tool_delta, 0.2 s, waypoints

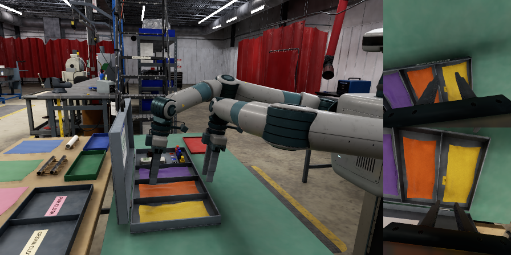R -132 400 841, -16 99 -3, 17 -1 -98, 44. L 67 400 873, -16 99 -3, 18 0 -98, 51. Base. Camera 537, 0 24 97, 100 -2 0

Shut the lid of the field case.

R512484469499495514503 L521524486500499499502 B500500500
